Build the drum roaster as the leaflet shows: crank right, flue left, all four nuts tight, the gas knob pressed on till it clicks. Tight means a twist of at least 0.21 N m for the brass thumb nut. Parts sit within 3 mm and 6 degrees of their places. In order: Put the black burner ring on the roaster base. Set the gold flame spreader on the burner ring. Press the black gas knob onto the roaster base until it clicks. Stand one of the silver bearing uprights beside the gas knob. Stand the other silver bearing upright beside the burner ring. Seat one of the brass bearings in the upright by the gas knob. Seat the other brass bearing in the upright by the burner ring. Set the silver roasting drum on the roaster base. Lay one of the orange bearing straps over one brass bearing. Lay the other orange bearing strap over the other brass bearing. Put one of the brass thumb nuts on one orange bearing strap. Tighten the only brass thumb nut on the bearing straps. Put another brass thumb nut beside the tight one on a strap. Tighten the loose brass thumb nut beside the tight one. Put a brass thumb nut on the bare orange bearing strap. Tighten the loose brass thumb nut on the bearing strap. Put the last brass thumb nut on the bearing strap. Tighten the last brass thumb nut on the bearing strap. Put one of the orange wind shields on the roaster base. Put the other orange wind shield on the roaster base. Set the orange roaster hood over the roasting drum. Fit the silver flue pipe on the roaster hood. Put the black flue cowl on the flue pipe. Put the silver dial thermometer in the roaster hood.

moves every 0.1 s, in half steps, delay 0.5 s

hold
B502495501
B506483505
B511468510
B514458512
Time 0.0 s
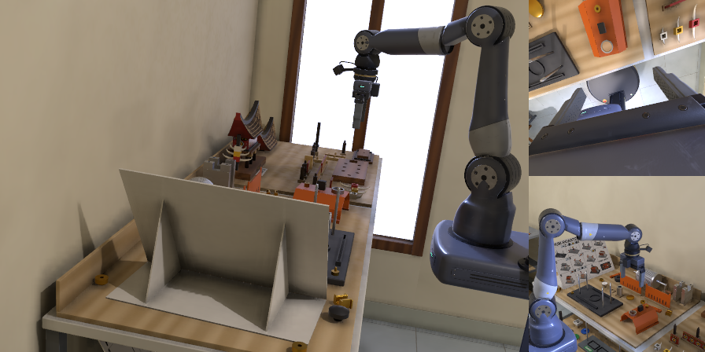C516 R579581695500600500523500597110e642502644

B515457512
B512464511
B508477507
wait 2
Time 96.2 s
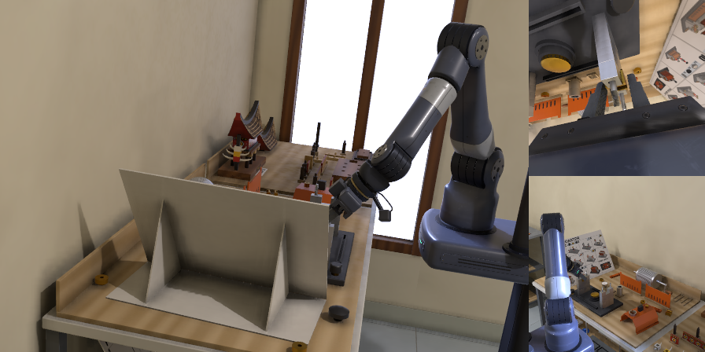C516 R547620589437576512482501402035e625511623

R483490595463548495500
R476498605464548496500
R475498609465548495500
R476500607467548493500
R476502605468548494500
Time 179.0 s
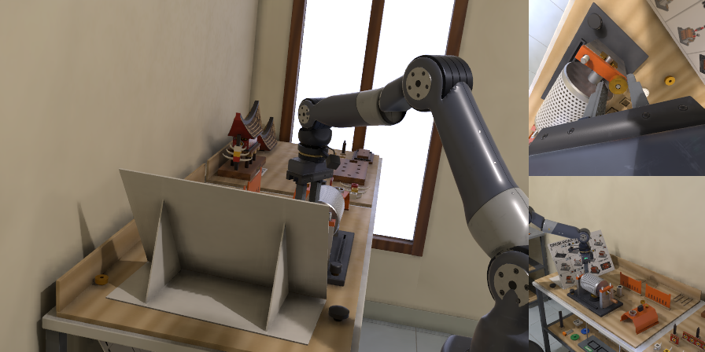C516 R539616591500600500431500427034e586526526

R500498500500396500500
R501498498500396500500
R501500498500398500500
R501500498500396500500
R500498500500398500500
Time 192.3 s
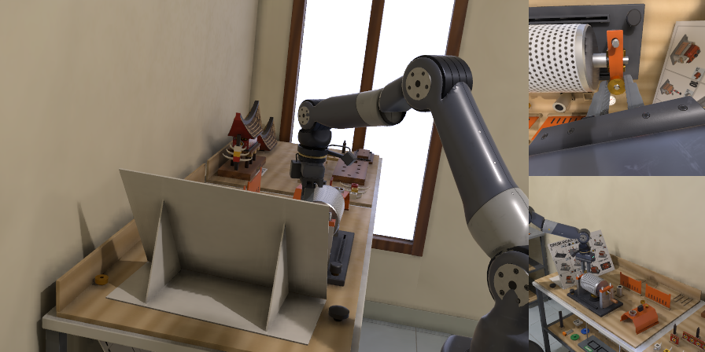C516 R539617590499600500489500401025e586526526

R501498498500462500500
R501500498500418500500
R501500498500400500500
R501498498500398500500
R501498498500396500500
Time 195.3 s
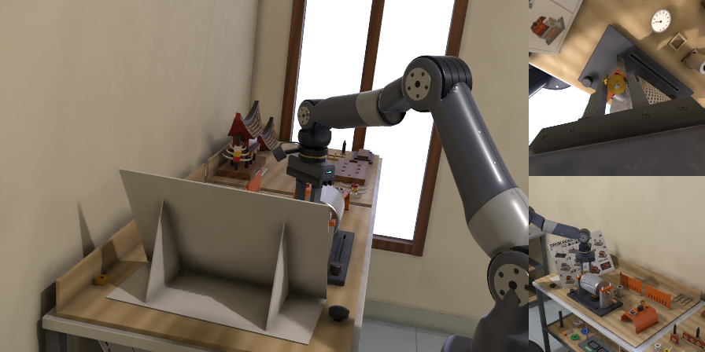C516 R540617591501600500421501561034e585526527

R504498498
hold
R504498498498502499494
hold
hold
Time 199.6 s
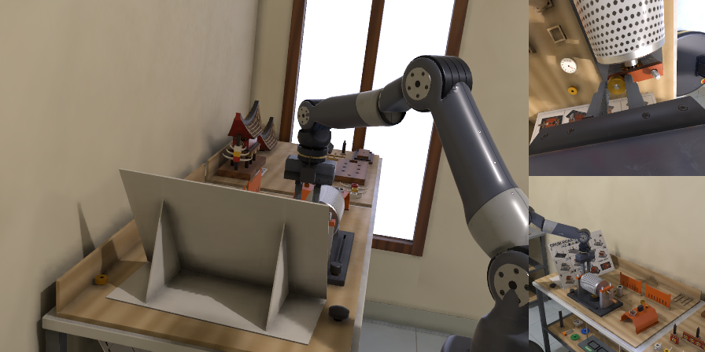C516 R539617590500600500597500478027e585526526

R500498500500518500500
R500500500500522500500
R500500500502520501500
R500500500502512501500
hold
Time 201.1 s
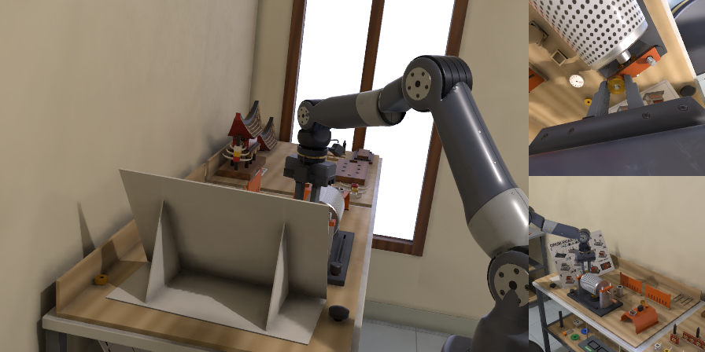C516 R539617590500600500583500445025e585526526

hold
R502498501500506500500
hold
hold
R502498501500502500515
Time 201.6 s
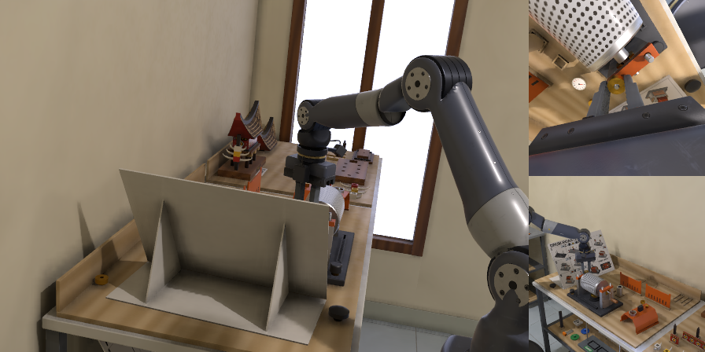C516 R539617590500600500578500438025e585526526

R502498501500502500511
hold
hold
hold
hold
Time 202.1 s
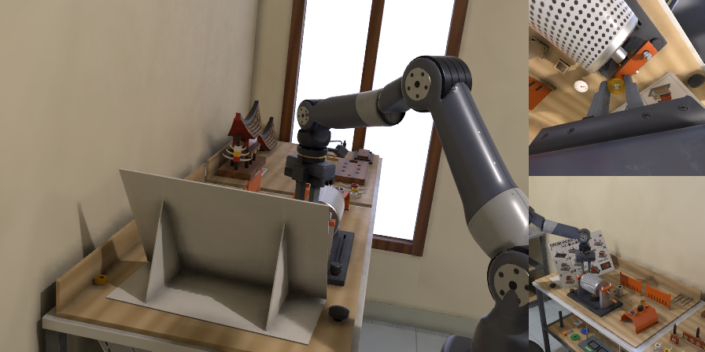C516 R539617590500600500576500435025e585527527

R501470496
R500440490500500500506
R500414484
R499400479
R499392473
R496392471
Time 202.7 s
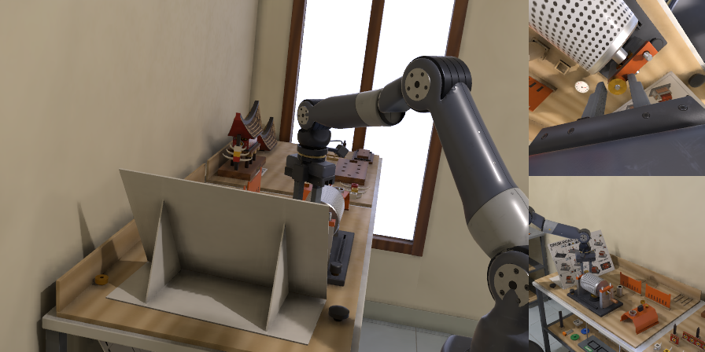C516 R539616590500600499576500435036e586526526

R496394473500500500500
R499396476502496501500
R498402477506478502500
R492412475509458502500
R486432470512444502500
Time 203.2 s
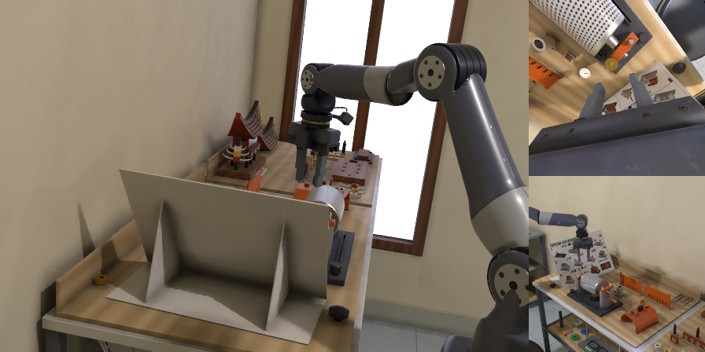C516 R539591585500600500576500435042e589518518

R482452462516436503500
R474472450517434501500
R466490441518436500500
R458508431518436497500
R455522423519436495500
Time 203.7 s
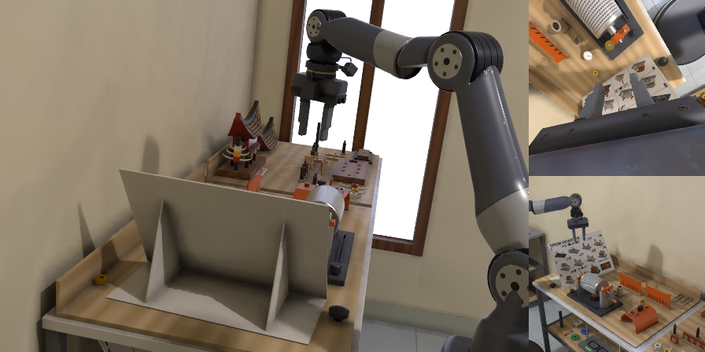C516 R537564578498600505588504453042e592513510

R454528420519436495500
R453530419521436494500
R453530422522438489500
R453530422523438488500
R455532423523440488500
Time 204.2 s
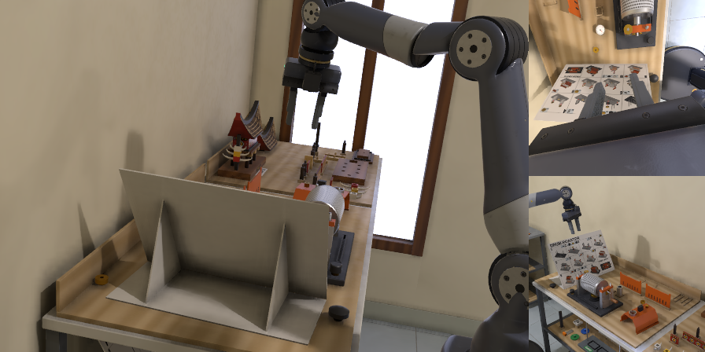C516 R528561563491598518599506514042e597506496

R456532422524440486500
R456530425526440485500
R455530423524440484500
R453530422525442482500
R453530422528442479500
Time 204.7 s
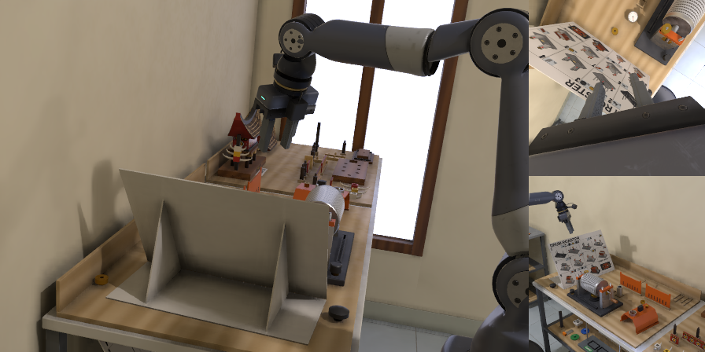C516 R514570541485594532573489568042e598504485

R454532420529444477500
R454532418528446476500
R456530419529446475500
R454530420530446473500
R456530422530448473500
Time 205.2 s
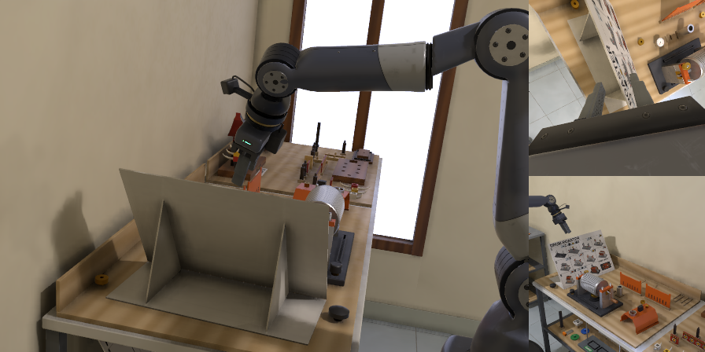C516 R501578520478587544522460589042e593505479

R456532422531450472500
R456532422533450470500
R456534425534452468500
R455534439535454467500
R455532460534454466500
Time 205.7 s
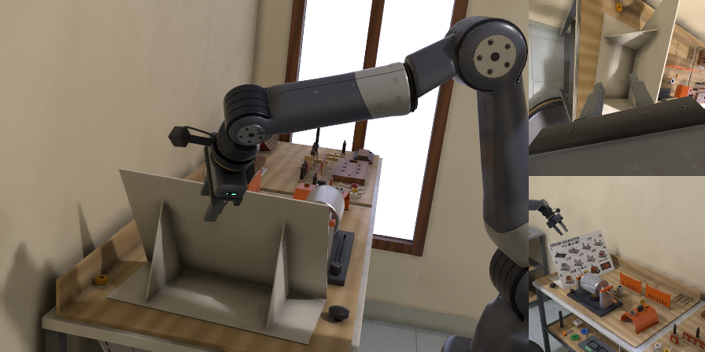C516 R488587498473579555465439571042e581510470

R457534485535456464500
R458538510536458463500
R459542536536460463500
R463544557538460461500
R464544571538462461500
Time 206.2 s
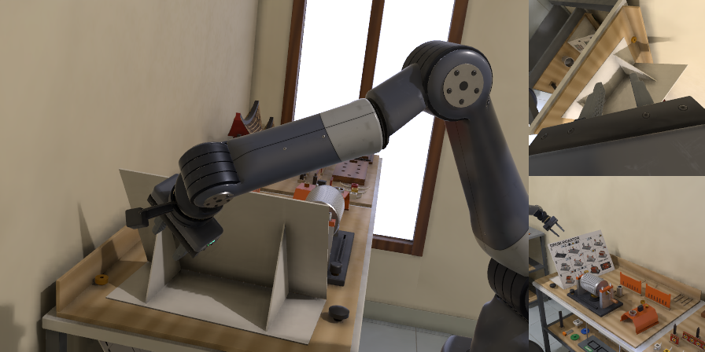C516 R475596479468568566423441524042e567521459

R465544580536464460500
R461548585528474469500
R460552586518484481500
R457550586509492492500
R457548586
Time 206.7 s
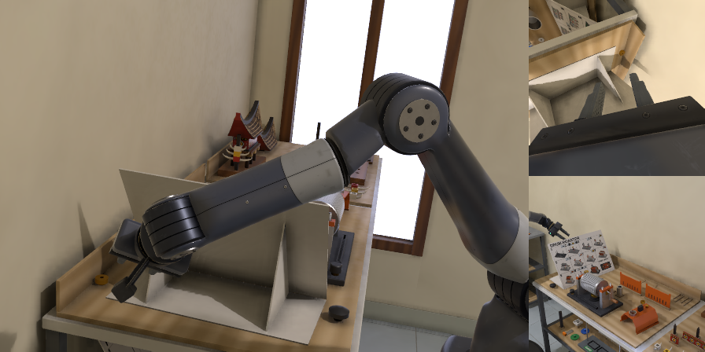C516 R463608486464556574407475474042e555532459

R460550586
R461550585
R461550585
R465550583
R471540569
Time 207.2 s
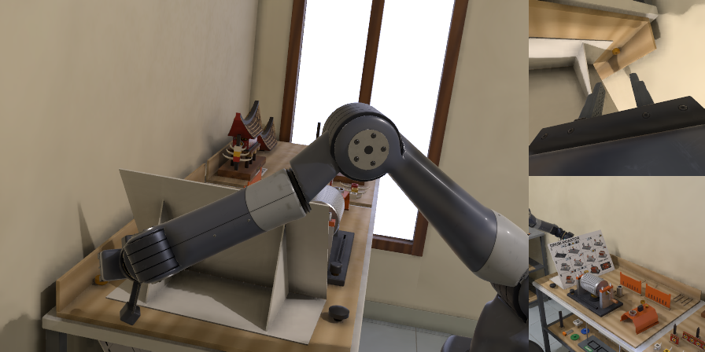C516 R451622509462550578410501456042e543547470

R478530555
R489514529
R498502509499500502500
hold
hold
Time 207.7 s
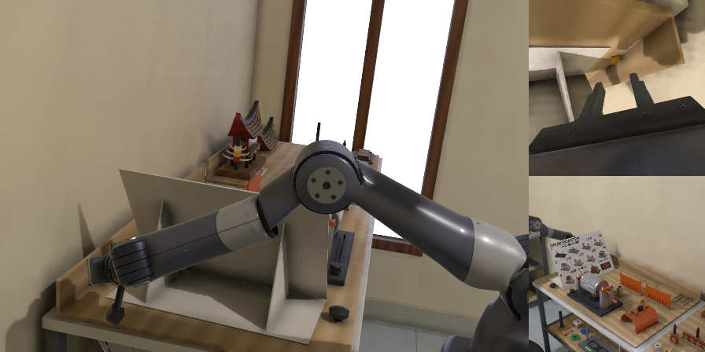C516 R441636532462550578410501456042e536564481

hold
hold
hold
R503500503
hold
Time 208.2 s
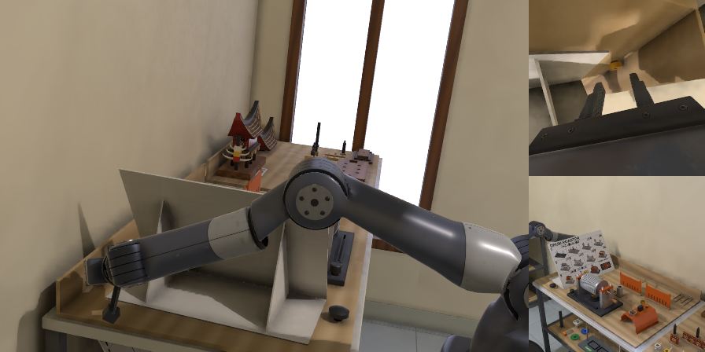C516 R438639537462550578410500456042e535568483

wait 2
R492508516502500501500
R482518532503500503500
R481522536
R484518531
R486516533
R486516533
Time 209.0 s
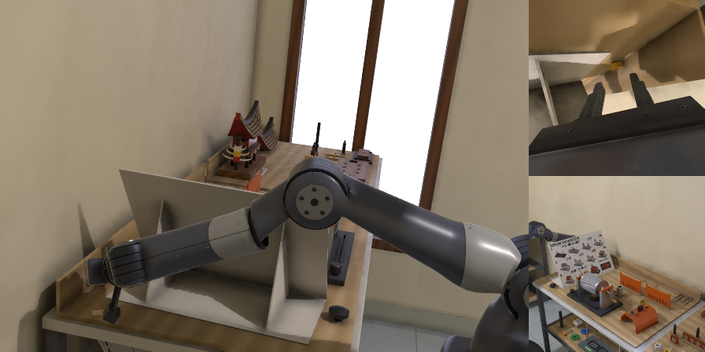C516 R438640539462549578410500456042e534570484

R487518531500502500477
hold
R500510513500502497500
hold
hold
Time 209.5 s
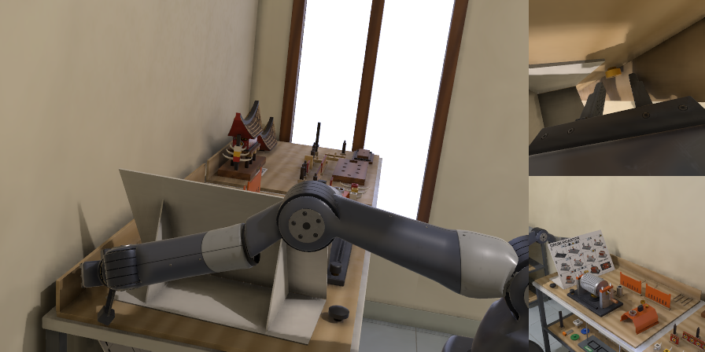C516 R433643545460548578411499455041e533581488

hold
hold
hold
hold
R508488484
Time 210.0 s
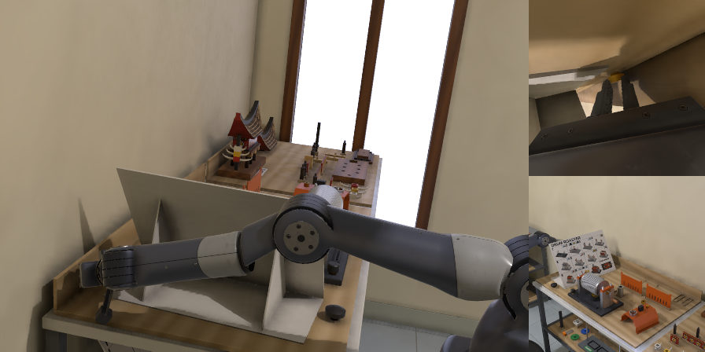C516 R432646548462548579410500456017e533585489

R518476466
R522468458
R523470460500500500483
R522470461497502503500
R518474466495508509500
R514480477488520524500
R510488488481530539500
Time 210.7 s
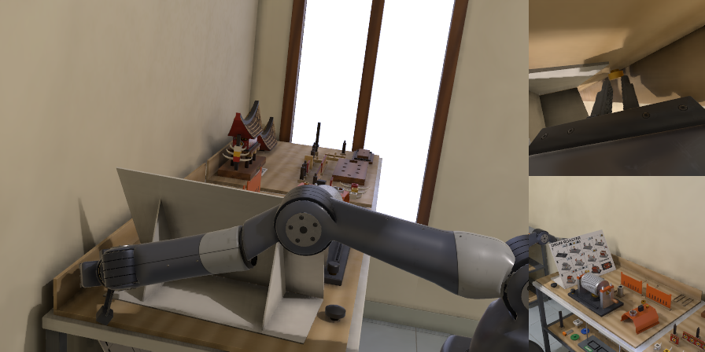C516 R434643543461548579410500456017e534576486

R509488489477534546500
R509486489476536548500
R508484491478536549500
R506484492478538549500
R506486492479538547500
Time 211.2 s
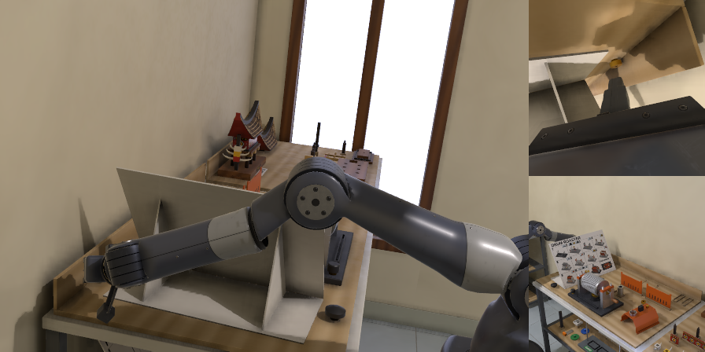C516 R439637535463548579407485466000e535567481

R506484492480536549500
R505484491482536550500
R505482491482538550500
R505484491482538550500
R505484491483536548500
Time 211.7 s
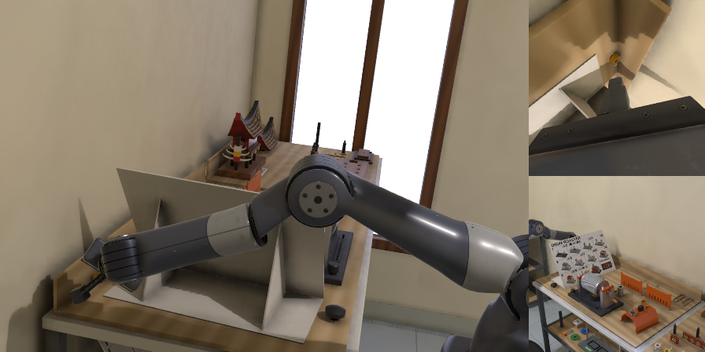C516 R441633532468550581420441505000e535566479

R505488494487530541500
R504492495490522531500
R501494498494512516500
R503496500498504506500
hold
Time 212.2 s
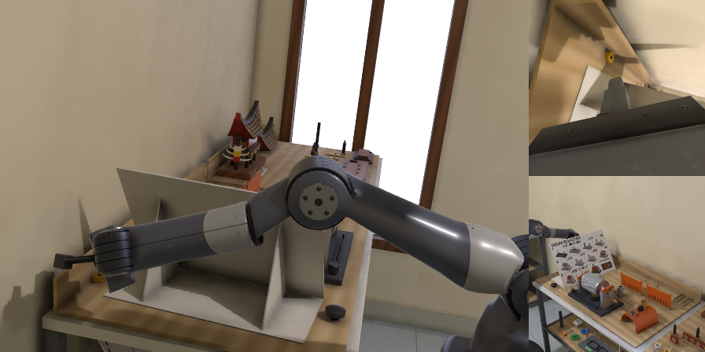C516 R442629530474550583463416539000e535566477

hold
R502498501
R502498504 B500501500
R502498507 B500502500
R504498508 B500504500
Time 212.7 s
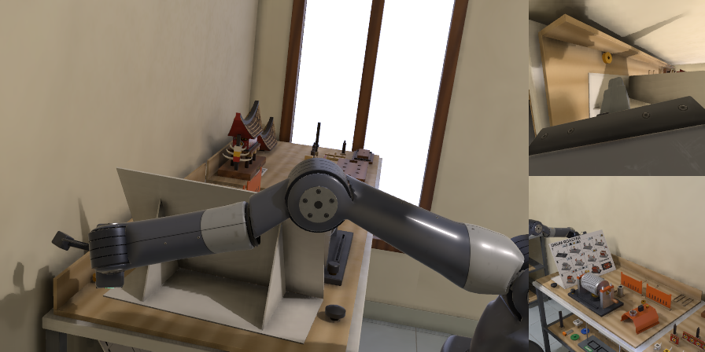C516 R442628528476550583486414548000e535566477

R505498512 B500506500
R504498517 B500508500
R505498519 B500509500
R506500521 B500510500
R506498524 B500512500
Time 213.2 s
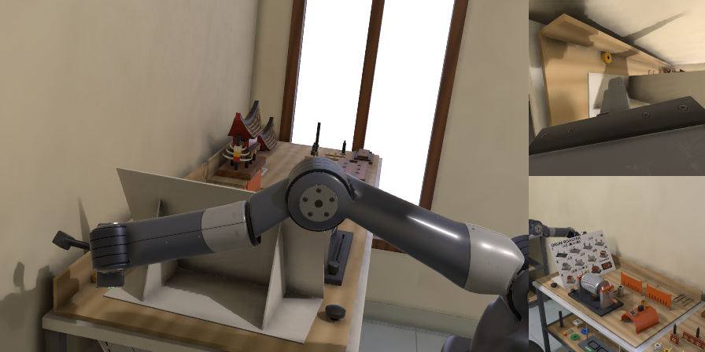C516 R442628529475550583486414548000e535566477

R506498524 B500513500
R507498526 B500514500
R507498529 B500515500
R507498529 B500515500
R508498530 B500515500
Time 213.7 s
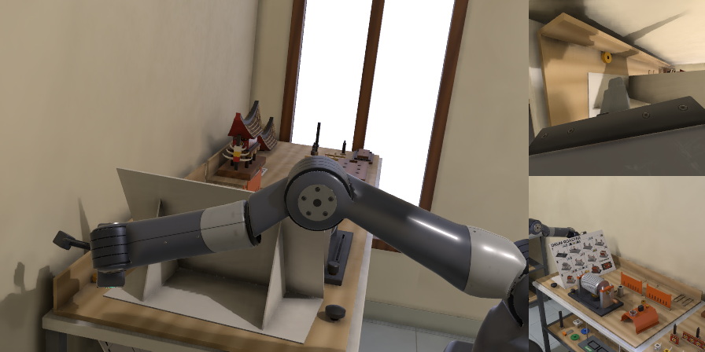C516 R442628529475550583486414548000e534565474

R507498535 B501516500
R507498532 B501517500
R506498531 B500517500
R508496530 B500516500
R508496530 B500515500
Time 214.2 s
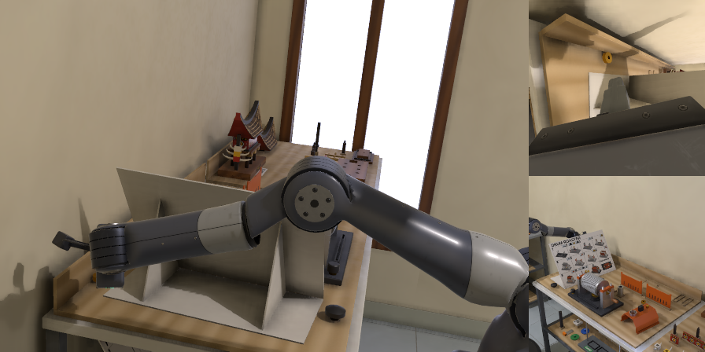C516 R442628529476550583486414548000e534564470

R507500529 B500515500
R507500526 B500514500
R506498524 B500513500
R506498524 B500512500
R505498522 B500510500
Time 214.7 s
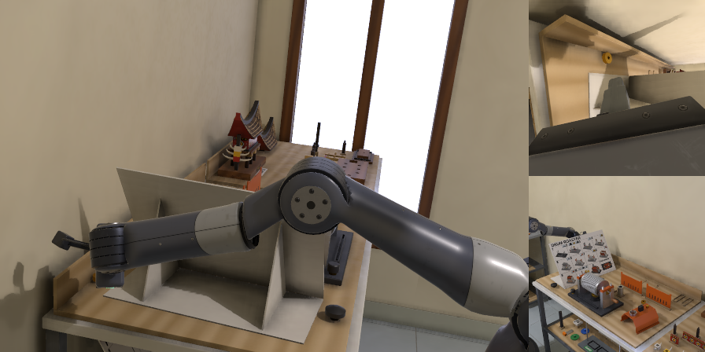C516 R442628529475550583486414548000e533563466

R505498519 B500509500
R504498517 B500508500
R505498509 B500506500
R504498508 B500504500
hold
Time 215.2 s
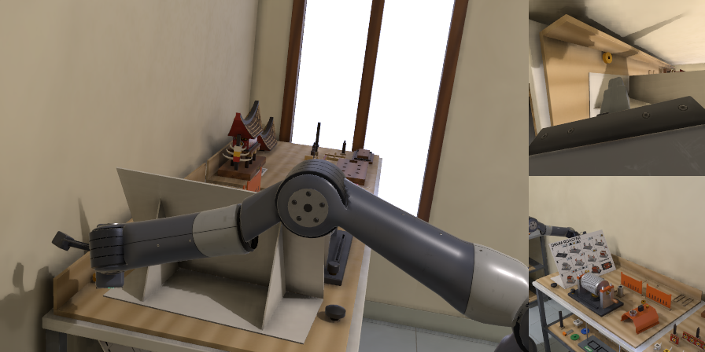C516 R442628528476550583486414548000e532564463

R503498505 B500501500
R506500505 B501501500
R508498506 B502502500
R508498506 B503503500
R512498507 B504505500
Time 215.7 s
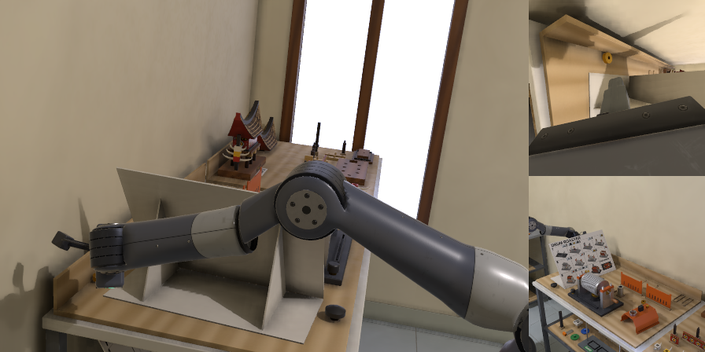C516 R442628528475550583486414548000e532564462

R516500508 B505506500
R517498511 B507507500
R520498514 B508508500
R520498514 B508509500
R523498516 B509510500
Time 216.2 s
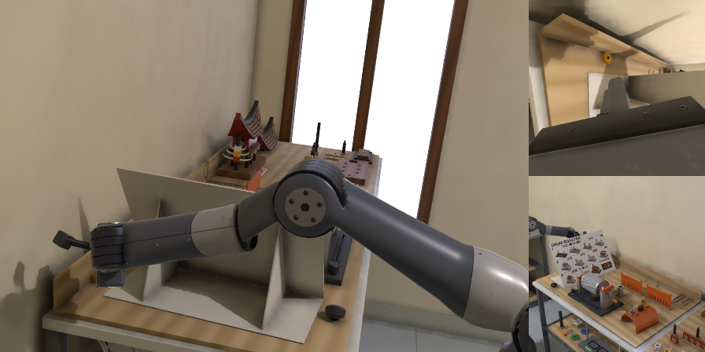C516 R442628529476550583486414548000e531562461

R526498519 B510510500
R526500519 B510511500
R526498519 B510511500
R527496517 B511512500
R527498520 B511512500
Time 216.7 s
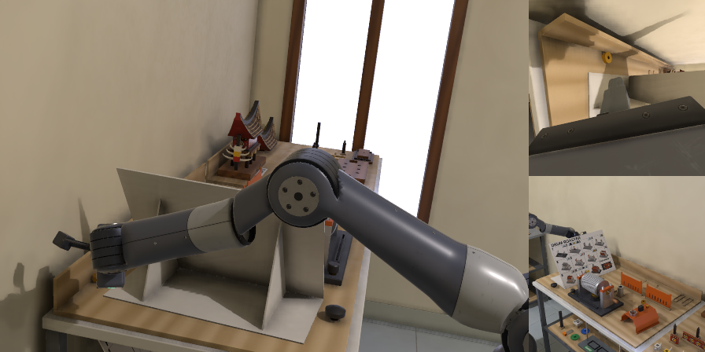C516 R442628529475550583486414548000e528558460

R527498520 B511512500
R529498519 B511511500
R527500520 B511511500
R524498518 B510511500
R524498518 B509510500
